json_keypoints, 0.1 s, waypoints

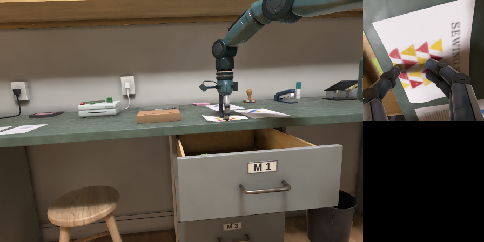R 564 311 200, 1 1 -100, 99 -12 1, 35, tips 0 -40 123, 10 9 123, -10 9 123. Camera -228 532 336, 98 -8 -18, -9 -99 -5
{"arm": {"points": [562.1, 310.7, 320.3, 536.7, 314.6, 199.9, 591.0, 308.1, 200.7], "thumb": [0.0, -40.0, 122.6], "index": [9.7, 9.4, 123.2], "middle": [-9.7, 8.8, 123.1]}}

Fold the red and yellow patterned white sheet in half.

{"arm": {"points": [555.1, 311.7, 318.7, 535.2, 315.0, 197.2, 590.2, 308.4, 200.7], "thumb": [0.0, -40.2, 122.6], "index": [9.7, 9.9, 123.5], "middle": [-9.7, 9.8, 123.9]}}
